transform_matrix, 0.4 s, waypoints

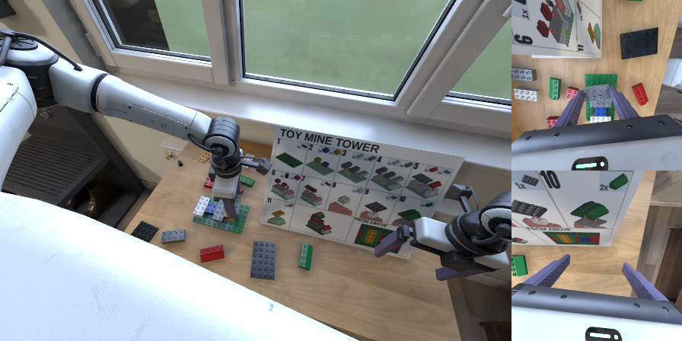R 399 -271 67, 0 0 -100, 0 -100 0, 128. L 384 194 70, 0 -1 -100, -96 -27 0, 62. Base. Head 22 52. Camera 139 28 596, 57 23 -79, 38 -93 0
right matrix: 1.000 0.000 0.001 0.399 0.000 -1.000 0.002 -0.271 0.001 -0.002 -1.000 0.067; gripper: 0.128
left matrix: 0.272 -0.962 0.000 0.384 -0.962 -0.272 -0.005 0.194 0.005 0.002 -1.000 0.070; gripper: 0.062
base: 0.000 0.000 0.000
head: 0.385 0.909

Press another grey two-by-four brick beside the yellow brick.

right matrix: 1.000 0.000 0.000 0.398 0.000 -1.000 0.002 -0.271 0.000 -0.002 -1.000 0.067
left matrix: 0.125 -0.992 0.001 0.371 -0.992 -0.125 -0.003 0.171 0.003 -0.001 -1.000 0.055; gripper: 0.051
